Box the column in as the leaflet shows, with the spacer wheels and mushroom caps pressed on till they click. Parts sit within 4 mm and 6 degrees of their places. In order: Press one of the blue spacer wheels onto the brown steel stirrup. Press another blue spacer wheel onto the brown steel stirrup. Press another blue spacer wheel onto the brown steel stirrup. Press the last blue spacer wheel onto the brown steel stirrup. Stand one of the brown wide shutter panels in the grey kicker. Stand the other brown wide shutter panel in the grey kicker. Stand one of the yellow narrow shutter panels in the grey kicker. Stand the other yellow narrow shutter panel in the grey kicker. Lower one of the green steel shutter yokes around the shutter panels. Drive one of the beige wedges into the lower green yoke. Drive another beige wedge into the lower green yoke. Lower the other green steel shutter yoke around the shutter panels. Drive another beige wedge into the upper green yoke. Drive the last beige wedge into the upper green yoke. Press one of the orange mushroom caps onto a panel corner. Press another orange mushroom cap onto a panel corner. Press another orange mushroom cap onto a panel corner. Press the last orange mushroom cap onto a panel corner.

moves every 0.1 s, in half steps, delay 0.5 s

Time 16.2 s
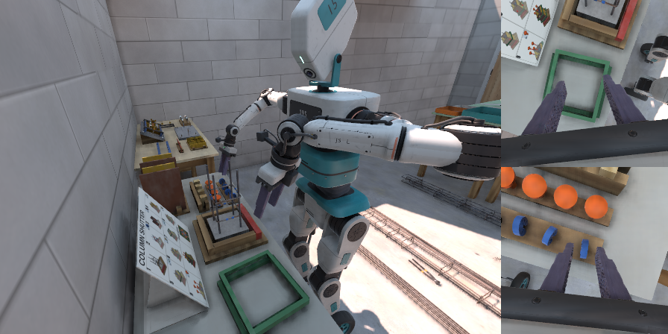C527 R452663557472594481445500584036e527560600 L507611386476594525571499571060e591546337

hold
hold
R498526501
R498550501501498502500
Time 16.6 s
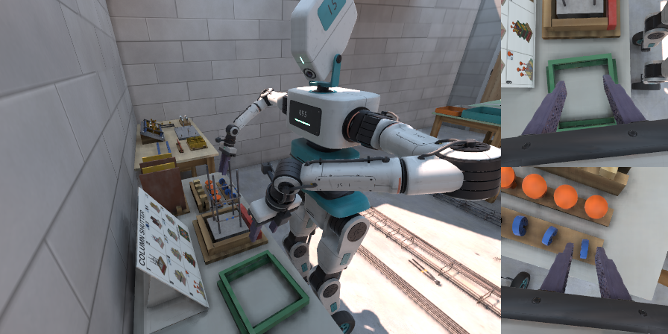C527 R452663557472594481445500584036e527560600 L505625380480591537588500548060e590551336

R498550501
R498538501500500500464
R500522500
hold
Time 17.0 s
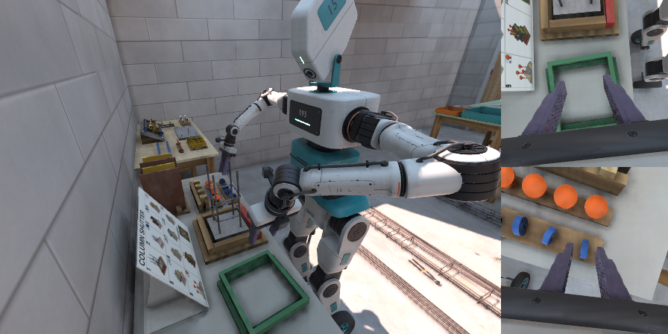C527 R452663557472594481446500584036e525559600 L505625380480590538588500547060e590551336

hold
hold
hold
R498472501
